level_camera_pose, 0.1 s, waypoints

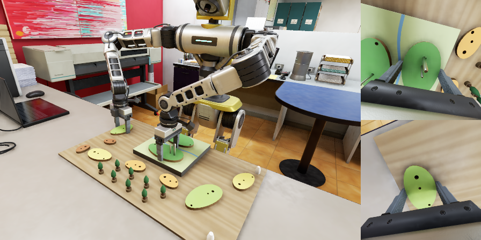R -268 474 882, 0 100 0, 78 0 -63, 72. L -29 451 658, 0 100 0, -57 0 -82, 89. Base. Camera 496, 2 43 90, 100 -4 0
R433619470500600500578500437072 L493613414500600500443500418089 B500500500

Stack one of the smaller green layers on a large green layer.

R440605468500600500587500451063 L493608414500600500444500417100
